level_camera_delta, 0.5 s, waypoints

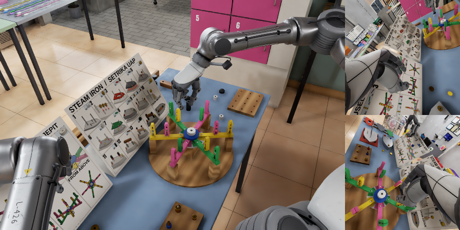R 36 591 738, 0 100 1, -87 1 -49, 11, tips 15 31 134, 17 70 135, 6 46 80, -11 43 71. L -288 560 405, 0 100 0, 7 0 -100, 32, tips 15 -27 134, 25 -75 135, 7 -75 135, -11 -44 71. Base. Camera 804, -1 66 76, 100 2 0

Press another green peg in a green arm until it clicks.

R591513352499487500501t500501500i499500500m500500500r500500499 L500500500500500500499t500501500i500501500m500500500r500500500 B500500500
